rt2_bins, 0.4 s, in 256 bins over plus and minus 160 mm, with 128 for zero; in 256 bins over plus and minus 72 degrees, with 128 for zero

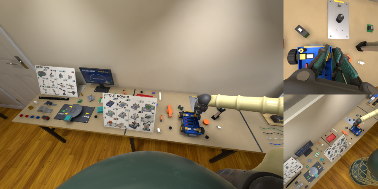R 567 -563 886, 23 -27 -94, -55 -83 10, 19. Base. Camera 128 -15 1666, 66 -12 -74, -18 -98 0

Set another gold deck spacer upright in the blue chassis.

0 120 135 119 97 104 140 213 128 128 128
